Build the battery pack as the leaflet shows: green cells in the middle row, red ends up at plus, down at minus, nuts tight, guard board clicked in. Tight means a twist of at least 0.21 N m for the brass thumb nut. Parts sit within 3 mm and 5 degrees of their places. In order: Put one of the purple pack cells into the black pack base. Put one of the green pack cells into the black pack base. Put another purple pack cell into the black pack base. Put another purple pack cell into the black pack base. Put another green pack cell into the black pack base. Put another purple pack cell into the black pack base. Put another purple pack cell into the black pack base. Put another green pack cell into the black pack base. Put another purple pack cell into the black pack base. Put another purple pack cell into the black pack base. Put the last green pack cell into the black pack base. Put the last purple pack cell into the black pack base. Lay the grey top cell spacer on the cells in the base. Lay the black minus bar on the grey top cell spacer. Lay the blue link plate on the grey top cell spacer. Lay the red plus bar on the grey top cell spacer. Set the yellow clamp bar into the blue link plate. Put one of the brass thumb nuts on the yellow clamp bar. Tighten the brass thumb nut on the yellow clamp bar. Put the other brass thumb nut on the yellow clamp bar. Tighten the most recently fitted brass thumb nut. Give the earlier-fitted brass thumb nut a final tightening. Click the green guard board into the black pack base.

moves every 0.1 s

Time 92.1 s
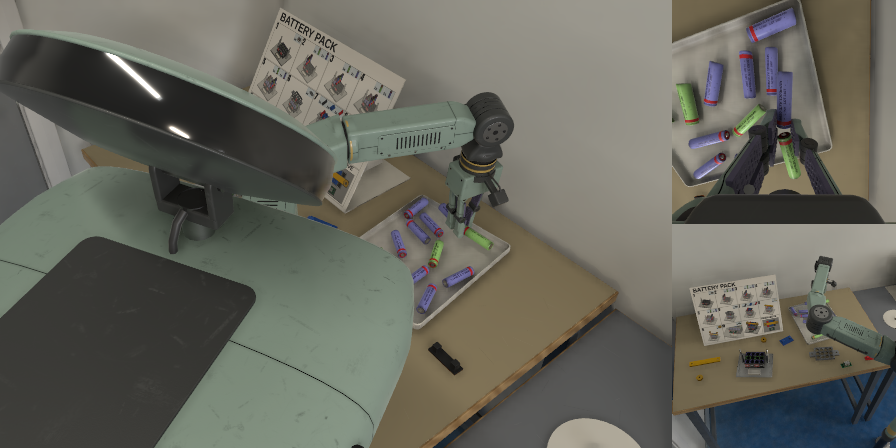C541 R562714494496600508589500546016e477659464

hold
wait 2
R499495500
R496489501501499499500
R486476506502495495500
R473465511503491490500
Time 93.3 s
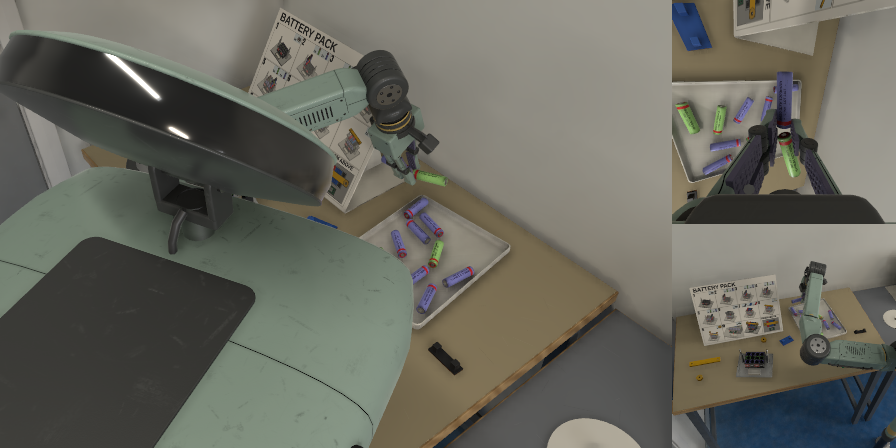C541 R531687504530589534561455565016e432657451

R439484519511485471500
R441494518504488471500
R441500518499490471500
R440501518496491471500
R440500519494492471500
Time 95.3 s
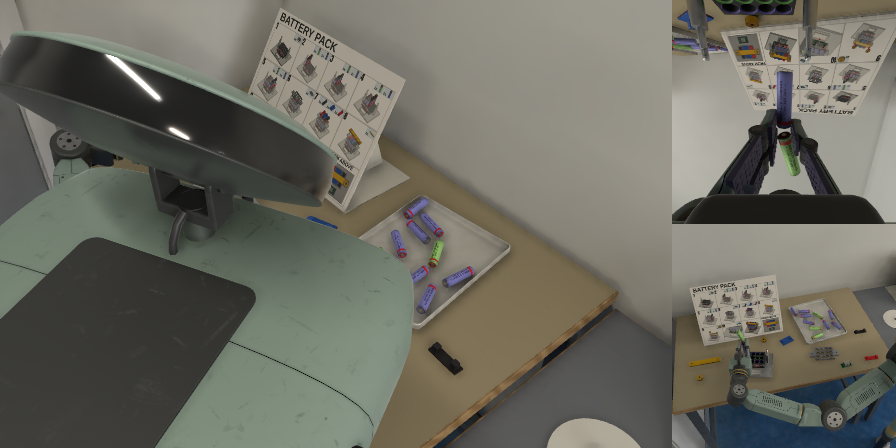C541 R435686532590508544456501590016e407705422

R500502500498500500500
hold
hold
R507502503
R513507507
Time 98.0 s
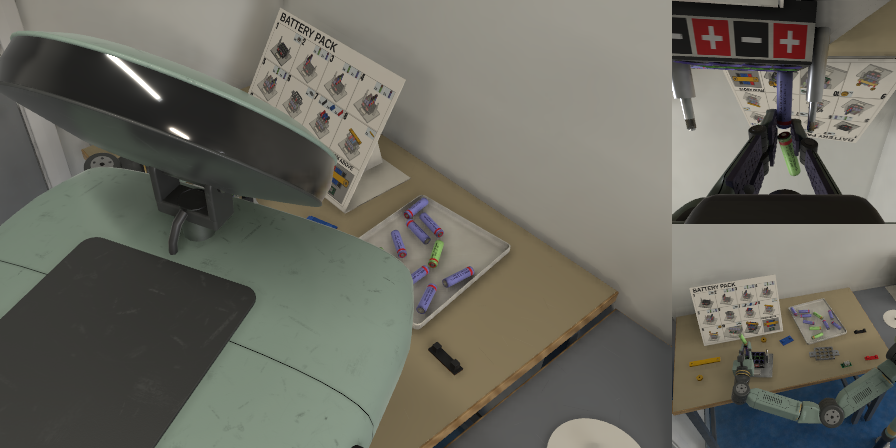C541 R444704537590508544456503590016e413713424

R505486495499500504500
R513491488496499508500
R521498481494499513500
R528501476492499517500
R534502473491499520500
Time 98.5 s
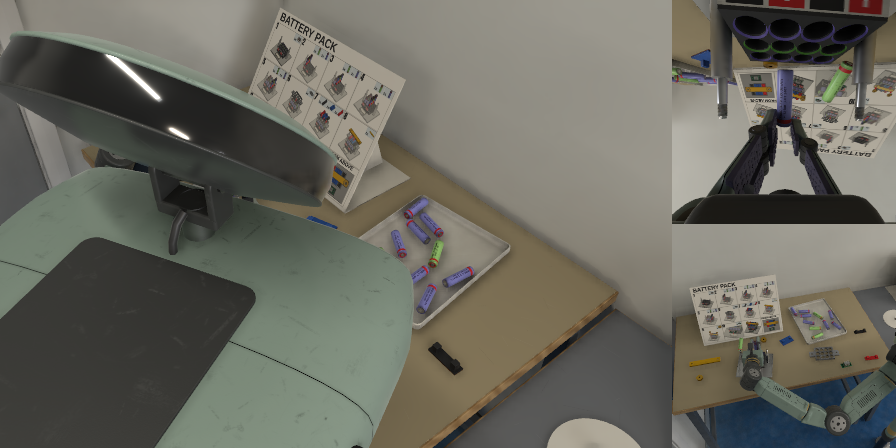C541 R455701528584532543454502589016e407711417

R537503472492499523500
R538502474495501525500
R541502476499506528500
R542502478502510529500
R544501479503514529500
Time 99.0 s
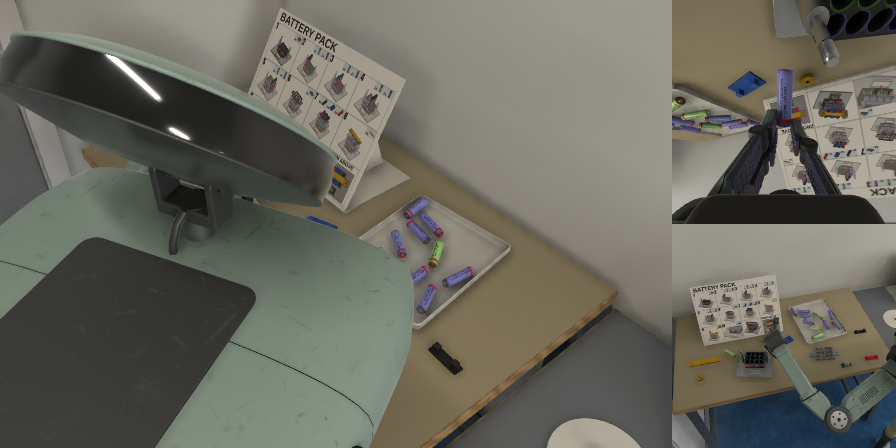C541 R476702515561571536465483592016e400694417

R545500479503516529500
R548500480502517529500
R551500481500518529500
R553500483498519528500
R555499484497520527500
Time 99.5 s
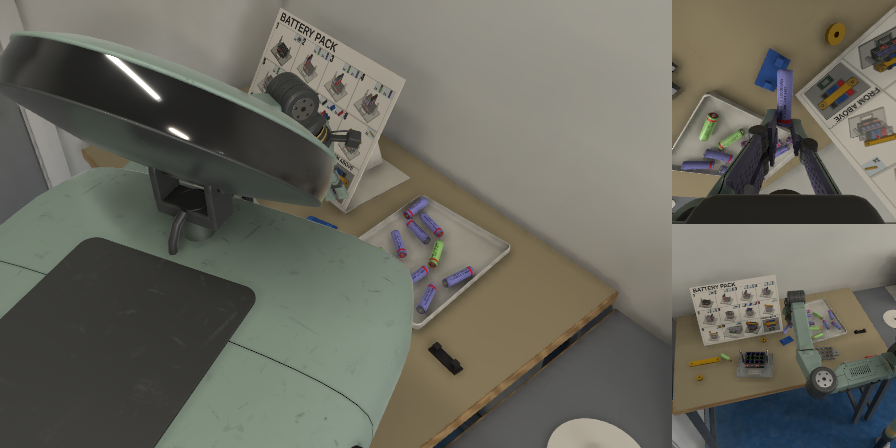C541 R504703505525594521510476597016e413667438

R554499487495521525500
R555499488494521523500
R559499489494522520500
R560502490495522514500
R563507492497524508500
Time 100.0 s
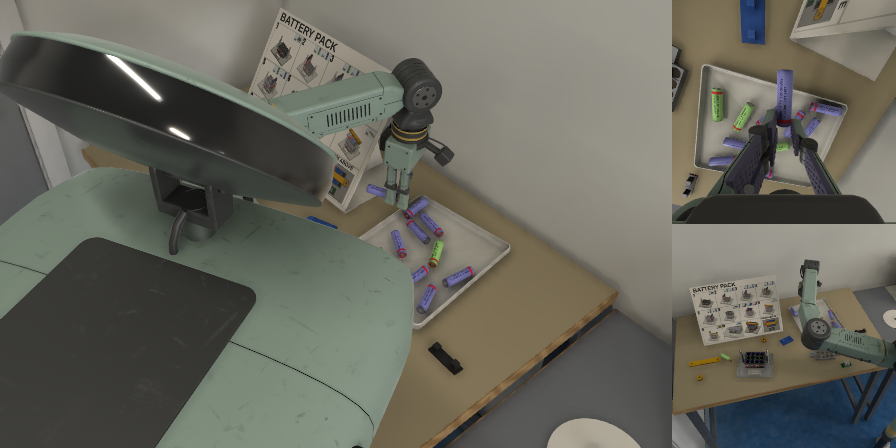C541 R535703500496600507553497585016e452652459

R563513494499523504500
R564521496499522502500
R558528499500520501500
R544530500500515500500
R526527500500509499500
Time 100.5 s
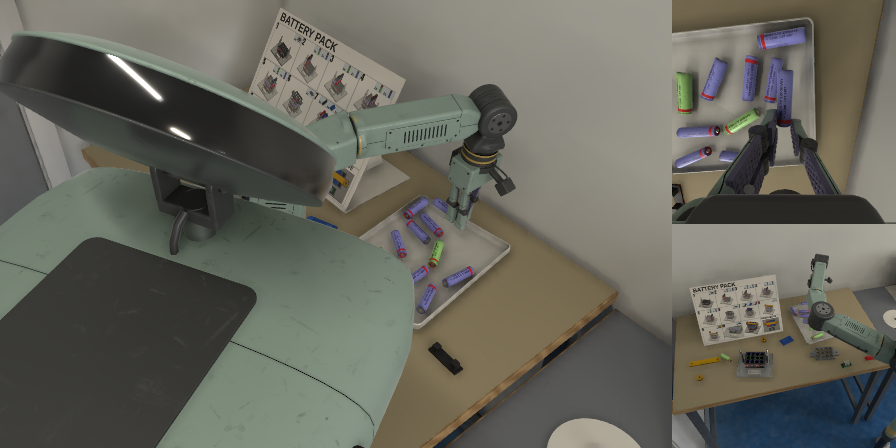C541 R563715499493600507578501562016e481658464

R511517500
R504510500
hold
hold
hold
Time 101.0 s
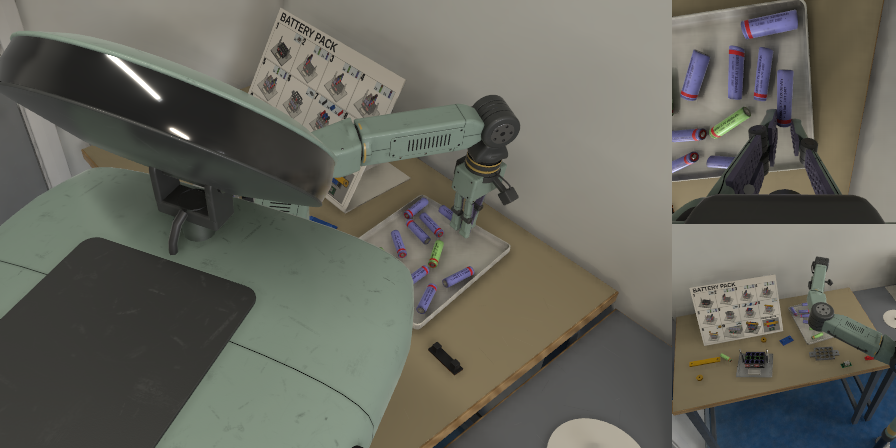C541 R565719499495600507579500561016e483661464

R499495500
R496488501501499498500
R485474504503495495500
R471462508504491490500
R456455513505487484500
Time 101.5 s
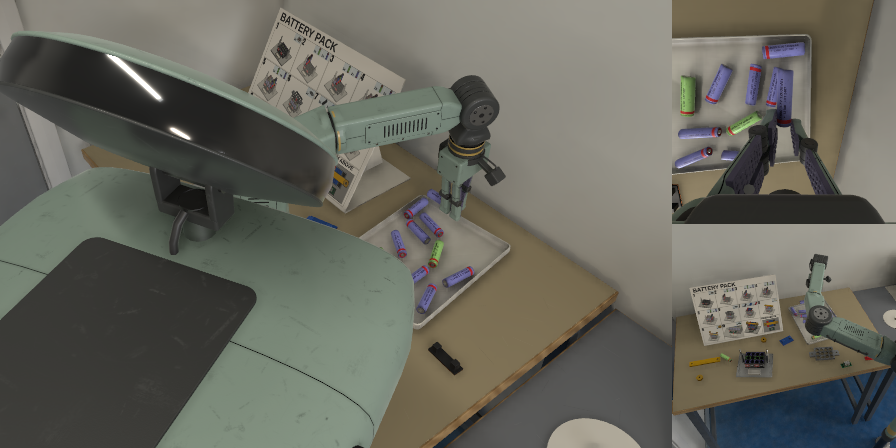C541 R557707501505599512573488567016e473656464

R444455518505483480500
R439465520504482478500e415507479
R437477520503482477500e420520474
R436489519502482476500e423531467
R437496518501483476500e431541462
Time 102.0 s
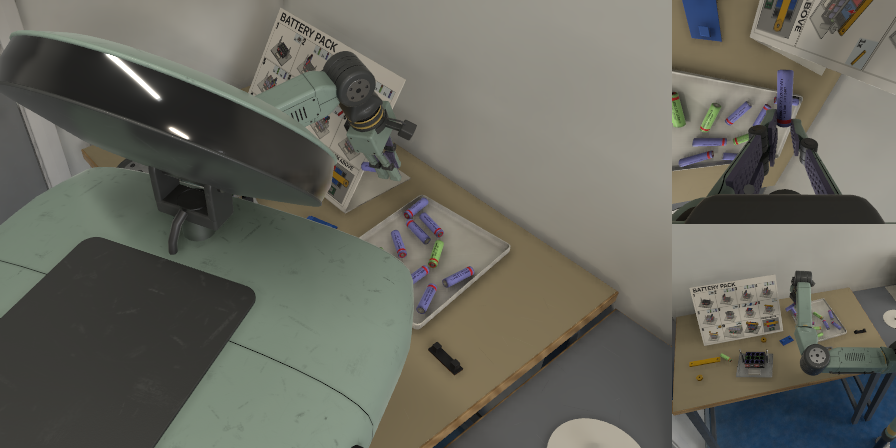C541 R524693510538589526536460584016e430661451

R436499519500483475500
R436500520498484475500
R438500519497486475500
R439500519496487474500
R438500518495488473500
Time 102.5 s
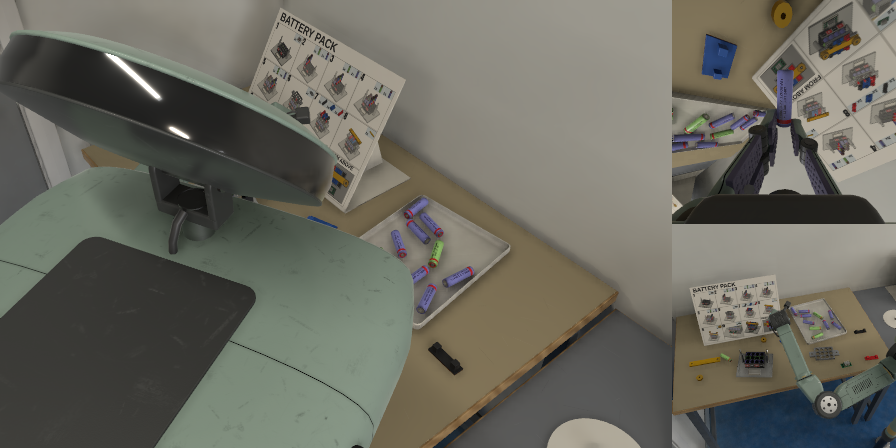C541 R490693520567565537491457590016e406687429

R438500517495489473500
R436500517494490473500
R436500516492492473500
R435499517491494472500
R437497517491495473500
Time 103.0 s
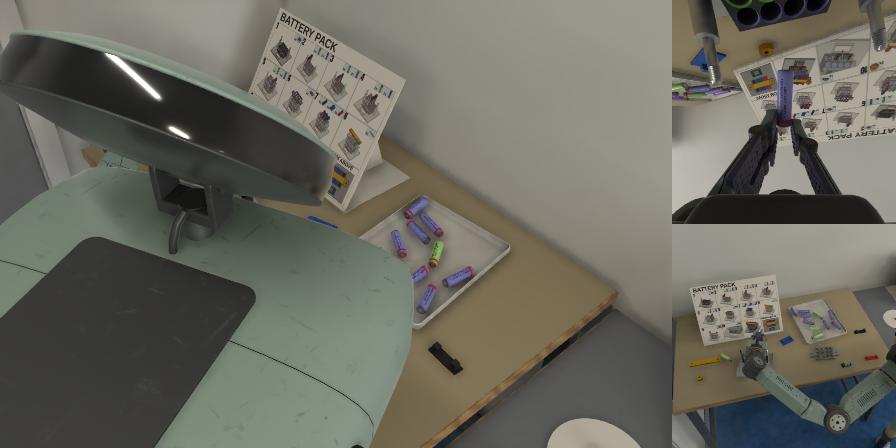C541 R455692529585530542461483590016e406706418

R445497515492496476500
R453499512493497479500
R470501508495499486500
R484502505497500493500
R495504503499500498500
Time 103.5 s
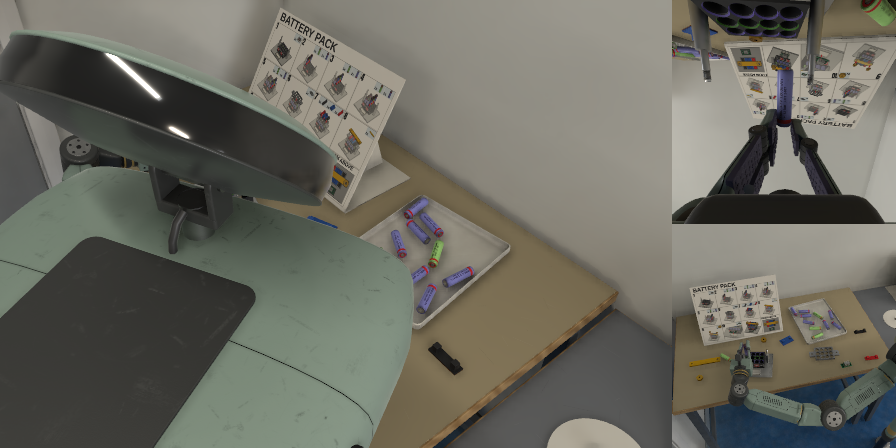C541 R437692533590510543456503590016e409707422

R499505502
R501504501
R501502500
hold
hold
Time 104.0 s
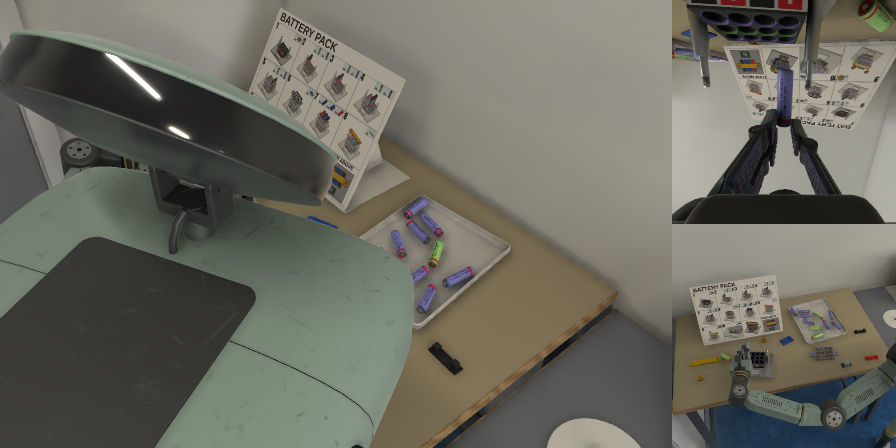C541 R437694533590510544456503590016e409707423

R504500502
R509501504
R515507507500500499500
R518512509
R514517506
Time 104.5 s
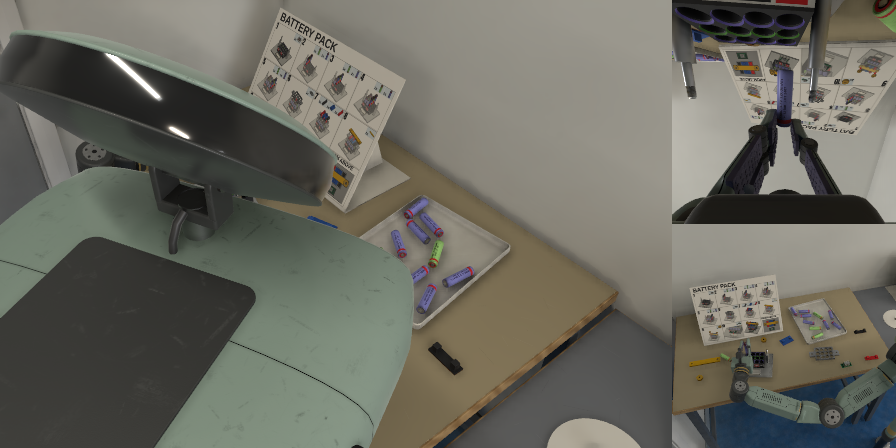C541 R443697536590509543456503590016e411709424

R507517502
R502512500
R500507500
R500503500
hold
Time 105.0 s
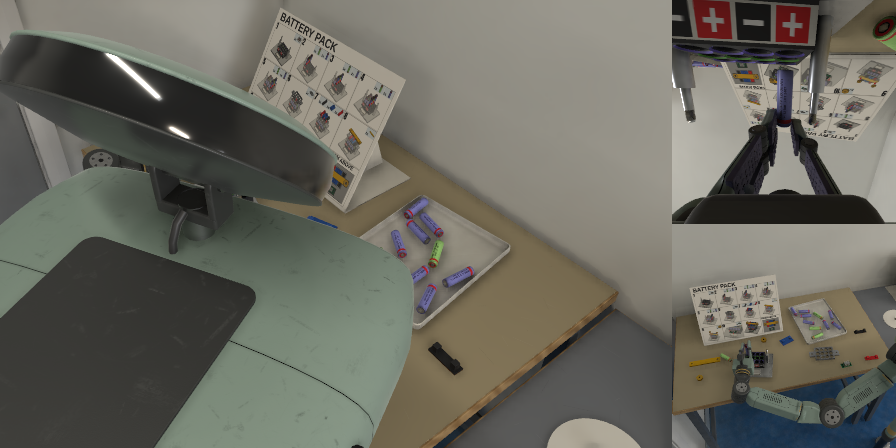C541 R444702537590509544456503590016e413712424

hold
hold
R500502500
R500504500
R500506500
R500507500
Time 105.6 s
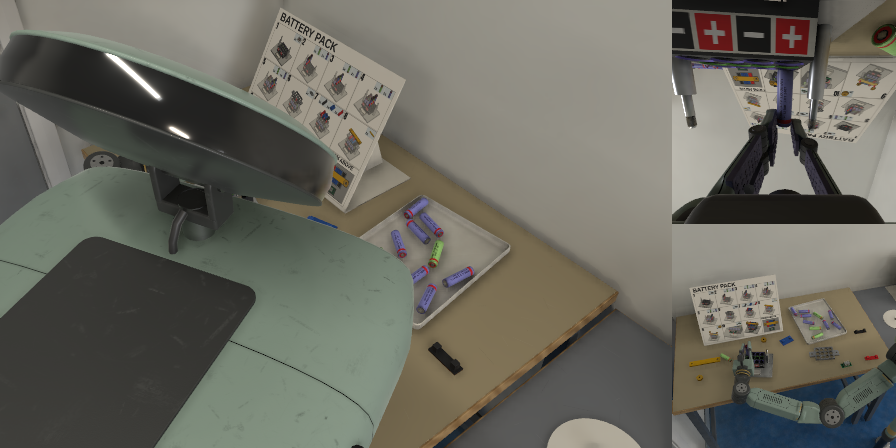C541 R444704537590509544456503590016e413712424

R501506500
R500505500
hold
R500501500
hold
hold
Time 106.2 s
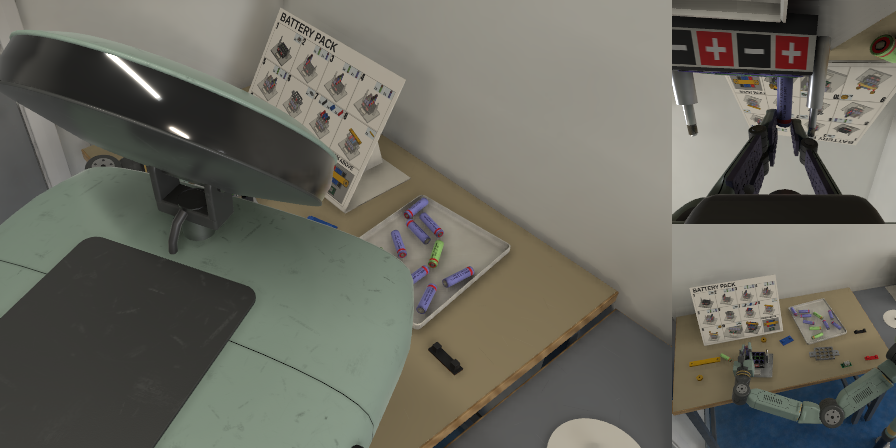C541 R444706537590509544456503590016e414713424

R500502500
R500505500
R500509501
R500510501
R500508500
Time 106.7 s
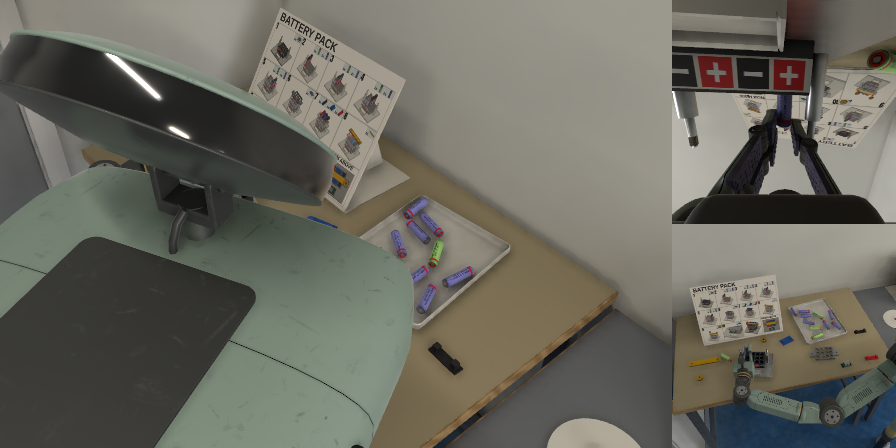C541 R444710537590509543456503590016e414714424

R499506500500500500514
R499503500500500500506
R500501500
hold
R500500502
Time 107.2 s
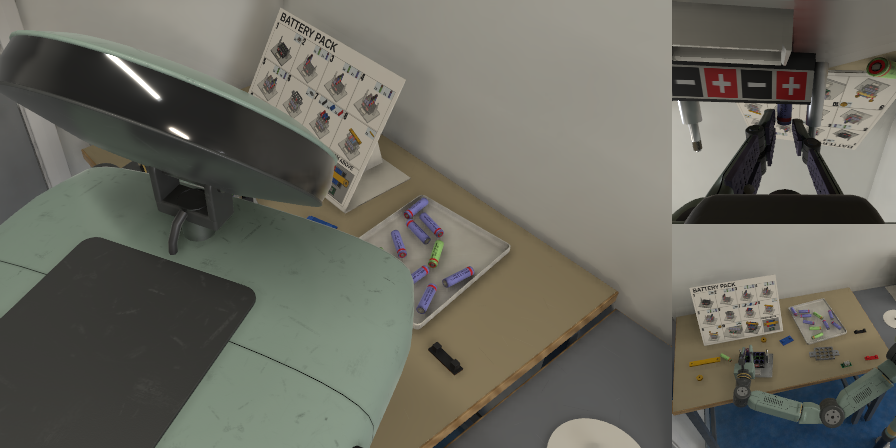C541 R444711536590509543456503590021e415715424

R500496502
R500489501
R502475499500500501500
R505462494499499504500
R514456484496498510500
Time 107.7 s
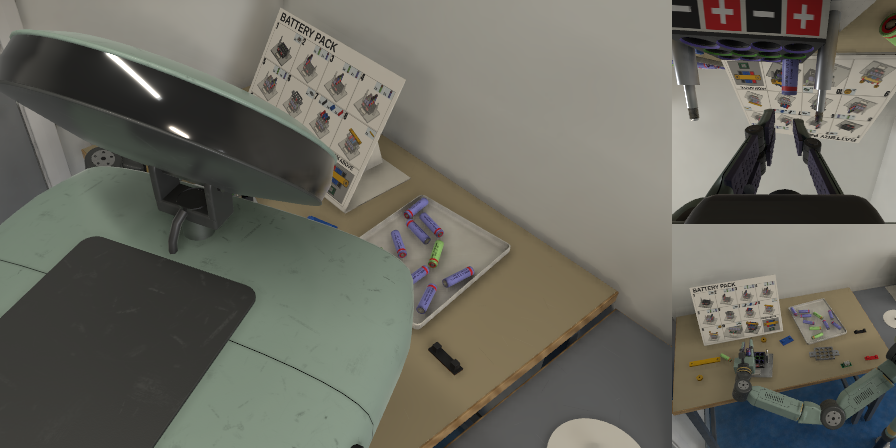C541 R446699535589513544455503589022e412712423

R523456474493498516500
R533456464490497522500
R539456457488496526500
R542457452488497528500e473425488
R543457452488497529500e484411497
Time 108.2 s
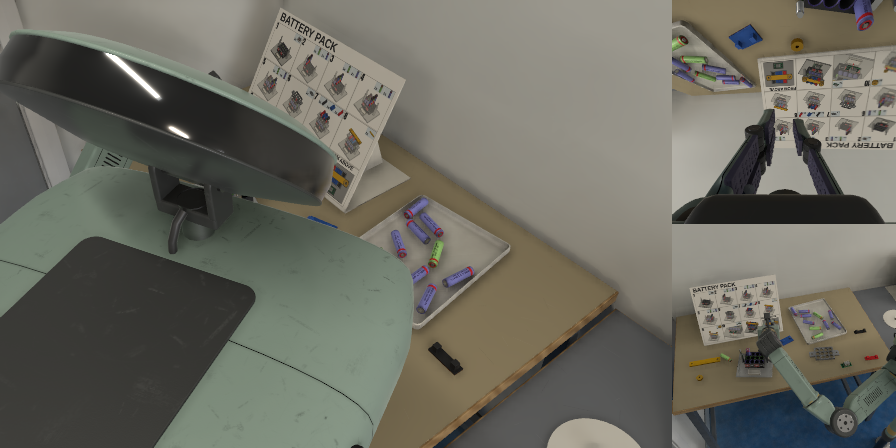C541 R465676514569558542449499586023e397687413

R543457454488498529500
R543458455488498529500
R544461454487498530500
R544469455488499528500e540423523
R545480454489500526500e544445528
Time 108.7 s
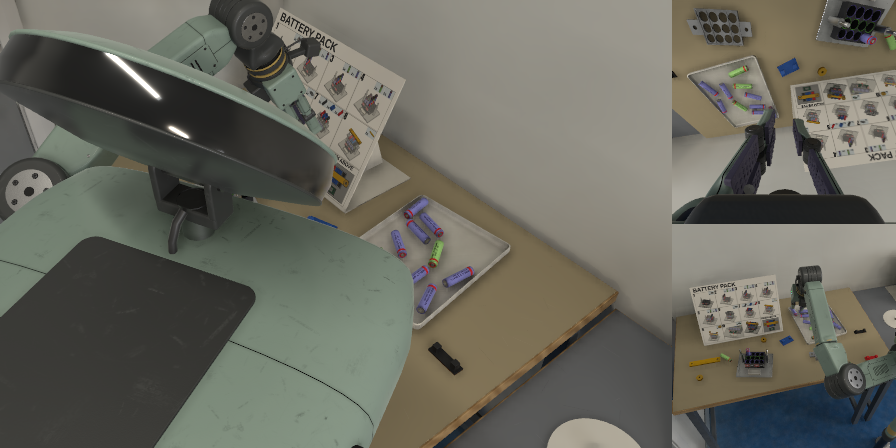C541 R491656487523594526448489585023e410635422

R543492454490500522500e542468532
R543497453493501515500e535478526
R543499454496502508500
R539500458498502503500e522491515
R533501465499502500500e519501518
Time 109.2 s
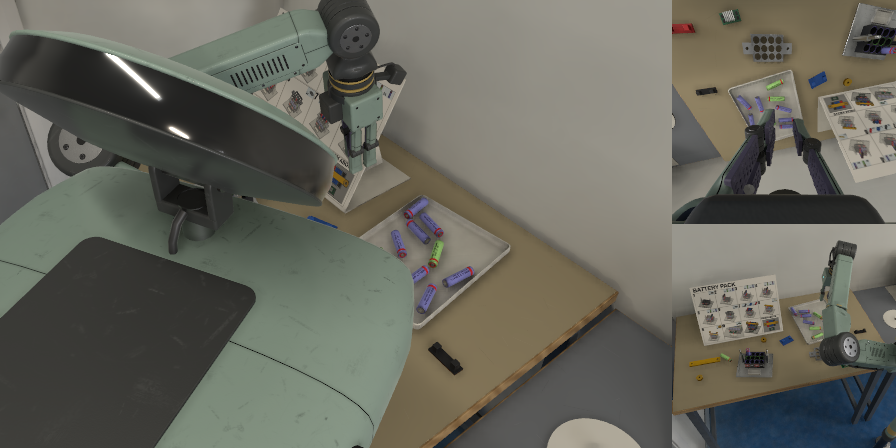C541 R511656466507598520452486586023e423627431

R522501479499502499500e513504514
R512500490
R505499495
hold
hold
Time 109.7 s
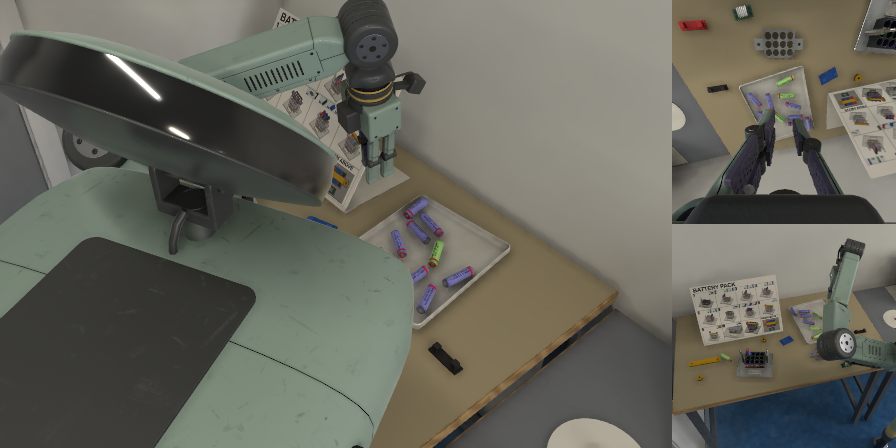C541 R515656462508598519453487587023e427627434

hold
hold
hold
B503505503
B507512508
B512521513
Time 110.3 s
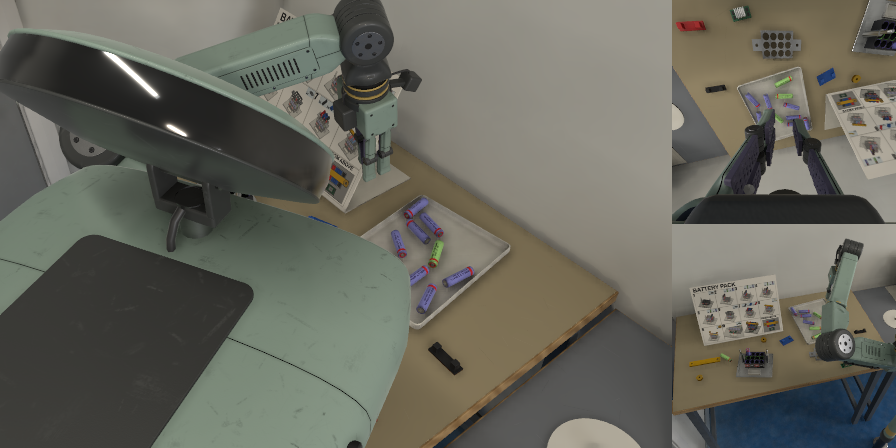C541 R513655464508598520452487587023e424627436

R499501502 B516529517
B519534521
B520537523
B520537523
B519536522
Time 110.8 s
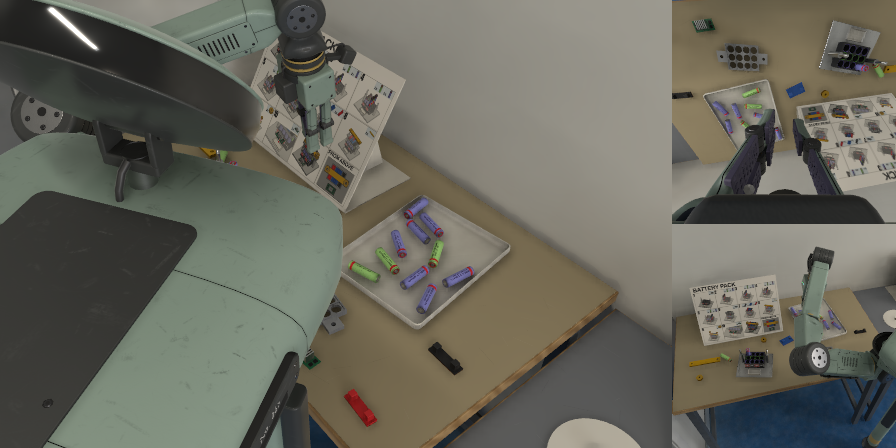C541 R489656485507598520445487583023e403627450

B518532520
B515526516
B511519512
B505510506
hold
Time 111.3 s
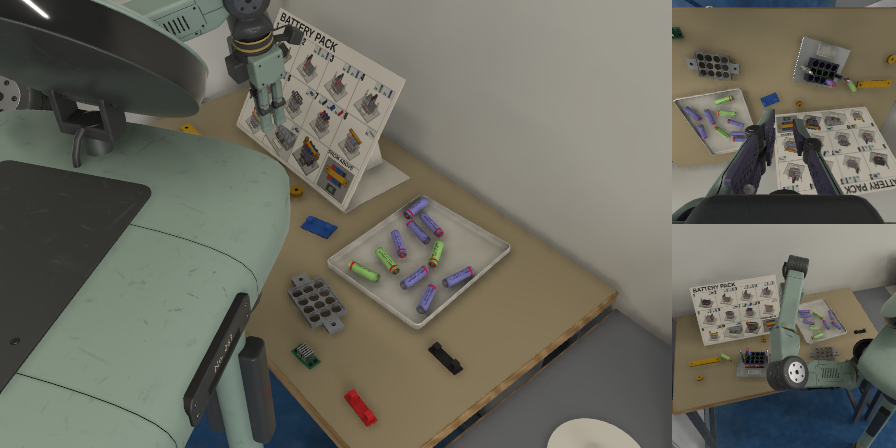C541 R471656498506598520441487580022e387627458

hold
hold
hold
hold
hold
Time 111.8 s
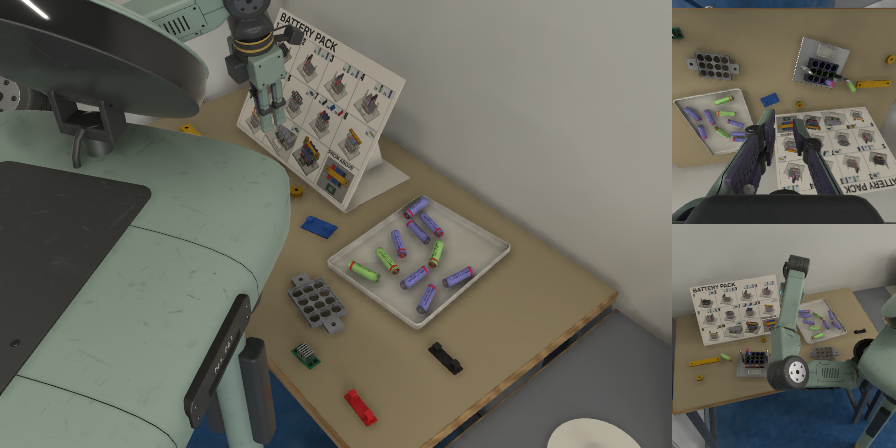C541 R471656497506598520441487580023e388627458

hold
R499502502500502500505
R496505505500507501500
R490513514500517503500
R484521524500526505497
R479529534500536506500
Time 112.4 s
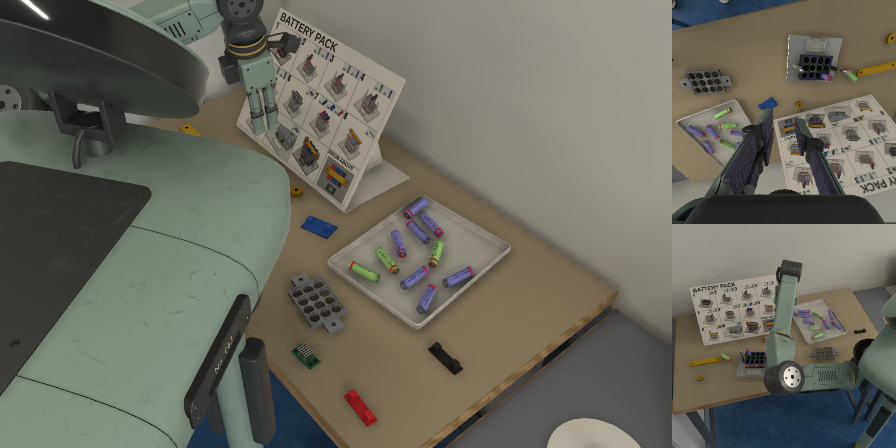C541 R467661503507598519462485591026e385635461

R477532538500542506500e491528507
R475533539500545506500e491524503
R473532539501545506500e493516500
R474533541502546506500e496518503
R474532542502546505500
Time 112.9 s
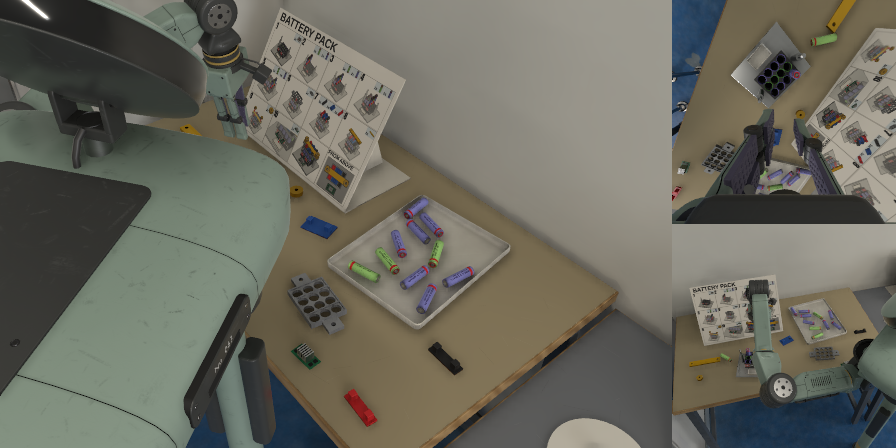C541 R454678524508599512542486590025e381648464

R475531541502546504500
R474531540502546504500
R473533541502547504500
R475533540502545503500
R476533538503542502500
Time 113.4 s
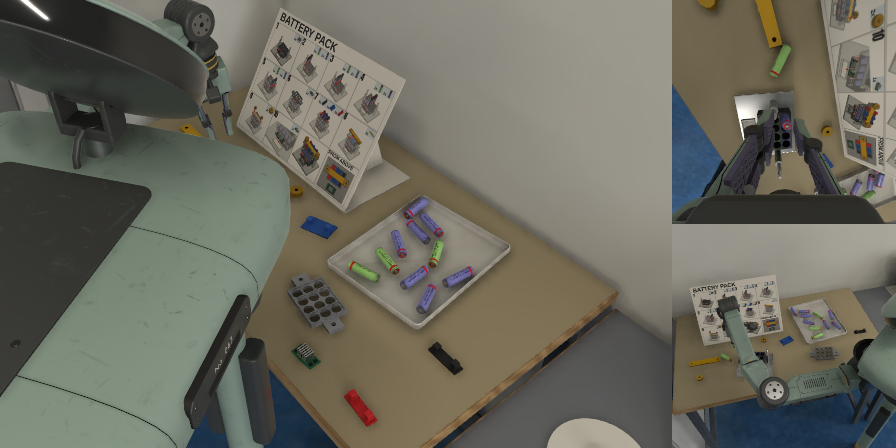C541 R440696546510599505596489526025e385662471

R479532533503535501500
R485532523502525501500
R493531512502513501500
R497528505502506501500
R499525501
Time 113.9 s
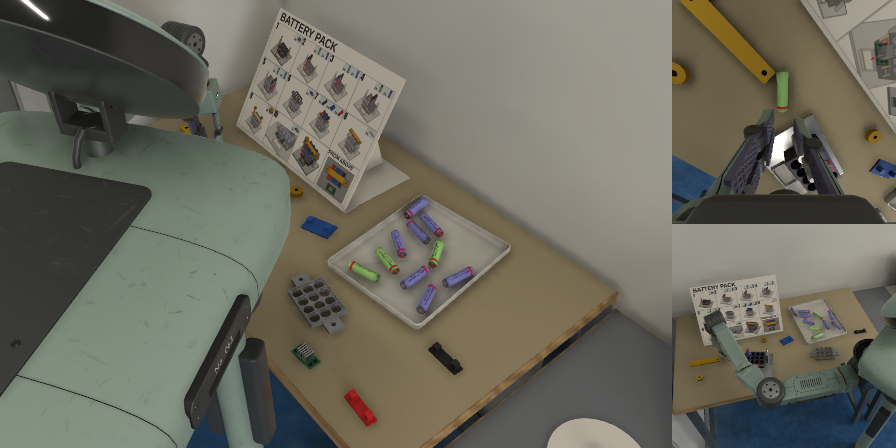C541 R433713556511599503599490487025e387670474

R500517500
R500509501
R500503500
hold
R500500500
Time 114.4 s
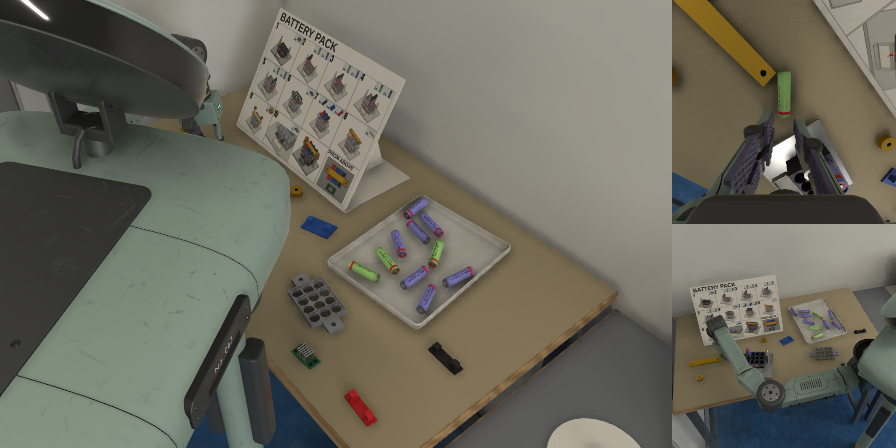C541 R433718556511599504599490486025e387673474

hold
hold
R501503500
R502508500
R503513500
R502515500
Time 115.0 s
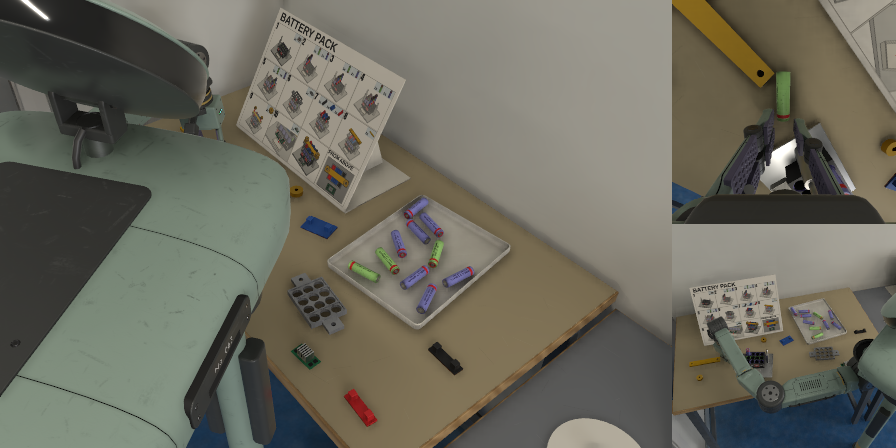C541 R434722556511599504599490486025e387674474

R501513500
R500510501
R500505501
hold
hold
R500500500500500499475
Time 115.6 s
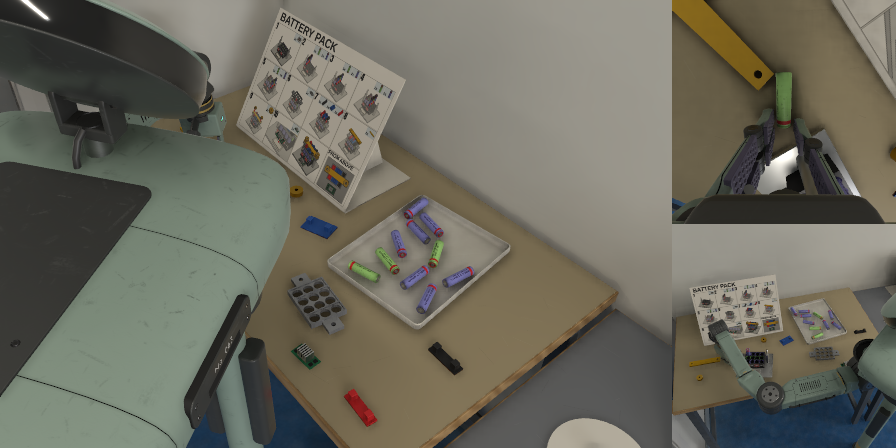C541 R434725556511599504599490486024e387676474

hold
hold
hold
hold
hold
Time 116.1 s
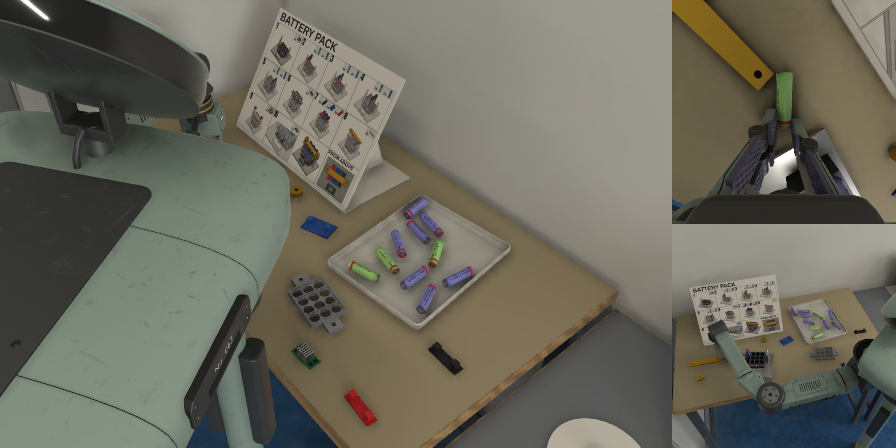C541 R434726556511599504598489486017e387677474

R500497500
R500491500
R500484500
R500479499
R500478499
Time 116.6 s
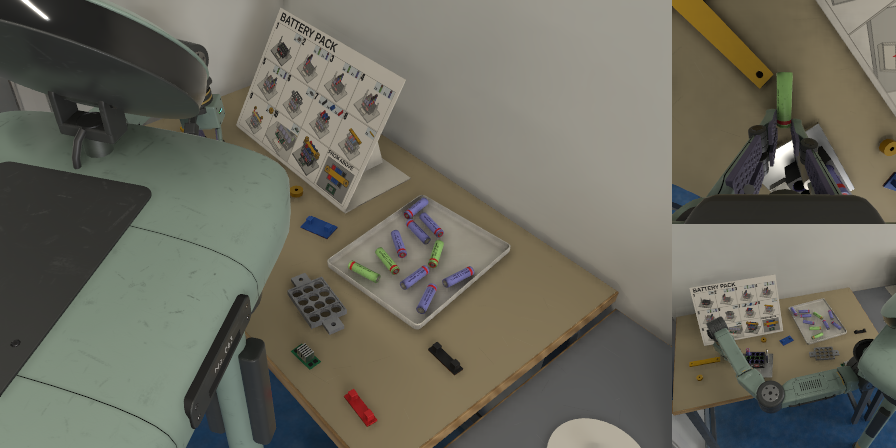C541 R434719556511599504599489487017e387673474

R501482500
R500488501
R500495500
hold
hold
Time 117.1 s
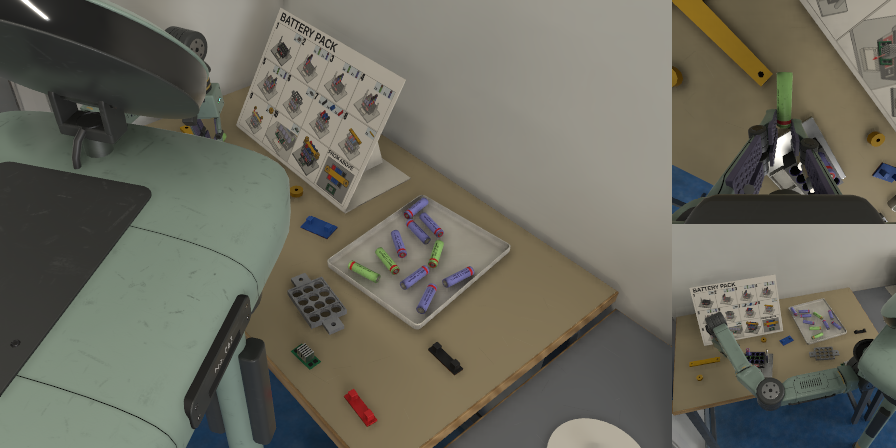C541 R434714556511599504598489486017e387671474

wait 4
R500501500
hold
hold
hold
Re501493500
Re500479498
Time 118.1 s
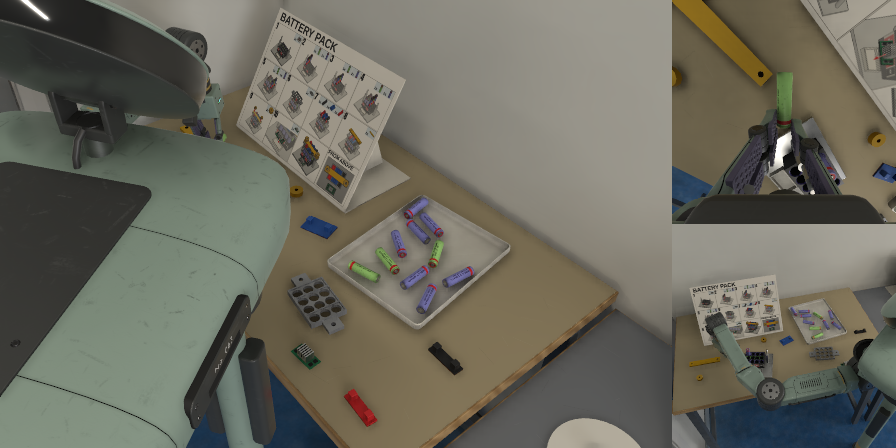C541 R434715556511599504598489486017e387670474

R500499500e500465498
Re501452496
Re503456495
Re505466496
R499500500500500500500e509465497
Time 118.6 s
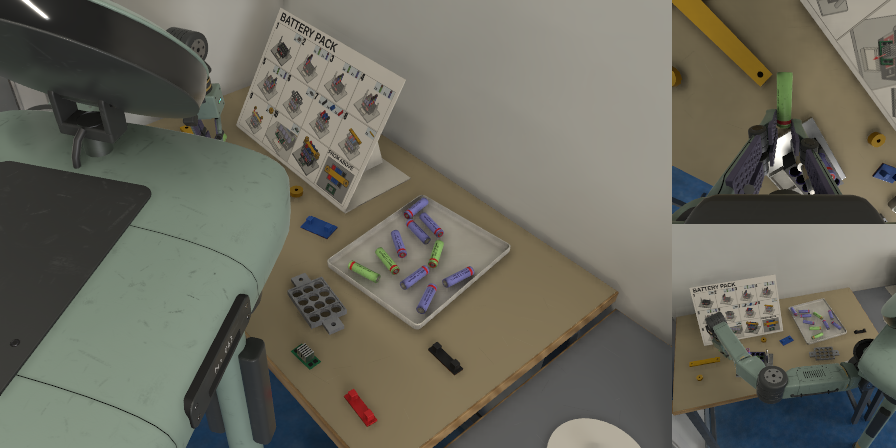C541 R434715556511599504598489486017e388652472

R500499500e512467498
Re512472498
hold
hold
hold
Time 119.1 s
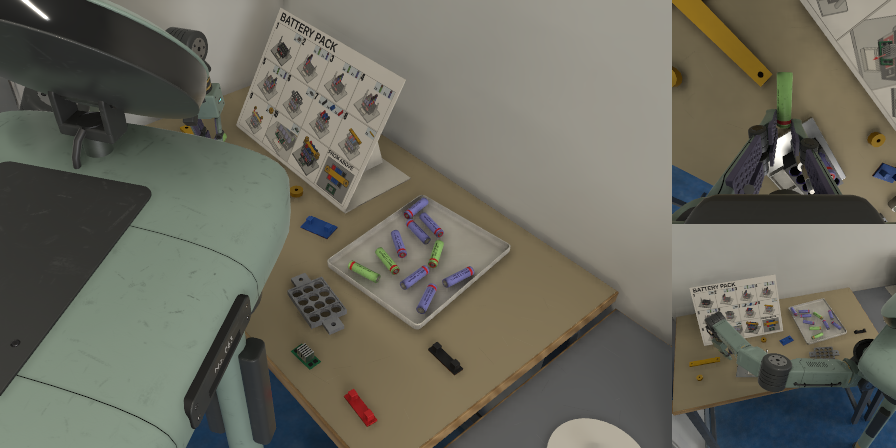C541 R434714556511599504599489486017e392641471

R500495500500499499500
R500489501500496497500e495503498
R502485503499488491500e487517497
R503487504498480484500e480526494
R505493507495472476500
